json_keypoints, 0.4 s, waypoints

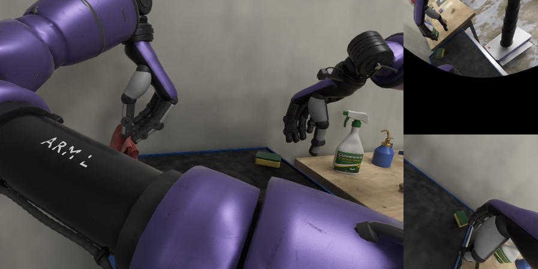R 720 -46 137, 1 0 -100, 100 0 1, 90, tips 26 24 218, 37 140 219, 7 140 219, -22 141 213, -48 145 191. L 721 515 194, 0 47 -88, -1 88 47, 0, tips 26 -71 217, 37 -95 220, 7 -89 219, -22 -88 212, -49 -92 191. Camera 12 541 431, 90 -29 -32, -29 -96 5
{"right": {"points": [719.4, -46.1, 256.9, 665.3, -46.2, 136.5, 775.4, -45.8, 137.4], "thumb": [26.2, 23.8, 217.6], "index": [36.5, 139.8, 219.3], "middle": [7.0, 140.3, 219.2], "ring": [-21.8, 141.3, 212.7], "little": [-48.3, 144.6, 191.1]}, "left": {"points": [721.2, 458.8, 300.1, 720.8, 523.5, 198.6, 721.1, 505.8, 189.3], "thumb": [26.4, -70.7, 217.2], "index": [37.0, -94.7, 219.7], "middle": [6.6, -88.9, 219.3], "ring": [-21.6, -88.3, 212.4], "little": [-48.6, -91.9, 190.6]}}

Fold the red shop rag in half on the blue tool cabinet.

{"right": {"points": [719.7, -46.0, 256.0, 665.2, -46.3, 135.7, 775.3, -45.9, 136.2], "thumb": [26.3, 24.1, 217.8], "index": [36.5, 139.9, 219.3], "middle": [7.0, 140.7, 219.4], "ring": [-21.8, 141.5, 212.7], "little": [-48.4, 145.1, 191.5]}, "left": {"points": [721.6, 545.1, 284.6, 720.3, 610.4, 183.4, 720.6, 592.7, 174.0], "thumb": [28.7, -95.1, 208.2], "index": [35.6, -80.6, 213.9], "middle": [7.9, -81.7, 215.8], "ring": [-21.6, -88.6, 212.5]}}
